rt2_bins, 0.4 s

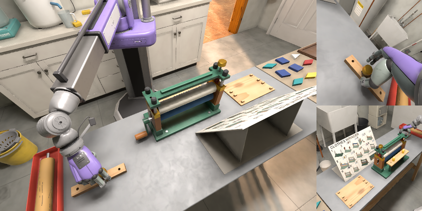R 838 6 62, -1 0 -100, 78 62 -1, 50, tips 15 15 122, 24 80 123, 6 80 123, -9 32 78, -19 32 70. Base. Camera 991 240 586, -65 -4 -76, 2 100 -7

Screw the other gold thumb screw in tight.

0 128 127 128 128 128 128 189 128 136 128 128 117 128 128 117 128 128 128 128 128 128 128 128 128 128
